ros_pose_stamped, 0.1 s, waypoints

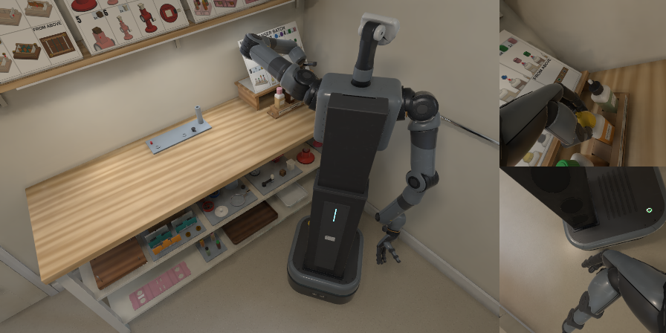R -119 -298 467, -80 -39 -46, 23 52 -82, 96, tips 17 -13 122, 29 106 123, 6 107 125, -18 107 121. L 584 317 1009, 1 0 -100, -99 -15 -1, 22, tips 17 -28 123, 26 -69 125, 6 -63 123, -14 -43 56. Base. Camera -986 28 1896, 65 28 -70, 32 -94 -8
right_pose: {position: {x: -0.1191, y: -0.2982, z: 0.4670}, orientation: {x: -0.309, y: -0.798, z: 0.379, w: 0.353}}
right_gripper: {position: 0.0960}
right_thumb: {thumb_x: 0.0169, thumb_y: -0.0127, thumb_z: 0.1220}
right_index: {index_x: 0.0291, index_y: 0.1060, index_z: 0.1235}
right_middle: {middle_x: 0.0056, middle_y: 0.1069, middle_z: 0.1246}
right_ring: {ring_x: -0.0180, ring_y: 0.1068, ring_z: 0.1211}
left_pose: {position: {x: 0.5841, y: 0.3174, z: 1.0092}, orientation: {x: -0.757, y: 0.654, z: -0.001, w: 0.003}}
left_gripper: {position: 0.0216}
left_thumb: {thumb_x: 0.0170, thumb_y: -0.0278, thumb_z: 0.1231}
left_index: {index_x: 0.0255, index_y: -0.0690, index_z: 0.1250}
left_middle: {middle_x: 0.0056, middle_y: -0.0627, middle_z: 0.1229}
left_ring: {ring_x: -0.0136, ring_y: -0.0433, ring_z: 0.0561}
base: {forward: 0.0000, left: 0.0000, turn_left: 0.000}

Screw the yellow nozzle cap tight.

right_pose: {position: {x: -0.1193, y: -0.2988, z: 0.4667}, orientation: {x: -0.308, y: -0.798, z: 0.378, w: 0.353}}
right_thumb: {thumb_x: 0.0168, thumb_y: -0.0126, thumb_z: 0.1220}
left_pose: {position: {x: 0.5849, y: 0.3165, z: 1.0091}, orientation: {x: -0.756, y: 0.655, z: -0.001, w: 0.002}}
left_gripper: {position: 0.0077}
left_thumb: {thumb_x: 0.0165, thumb_y: -0.0338, thumb_z: 0.1221}
left_index: {index_x: 0.0250, index_y: -0.0640, index_z: 0.1240}
left_middle: {middle_x: 0.0056, middle_y: -0.0617, middle_z: 0.1229}
left_ring: {ring_x: -0.0134, ring_y: -0.0427, ring_z: 0.0565}
base: {forward: 0.0000, left: 0.0000, turn_left: 0.001}
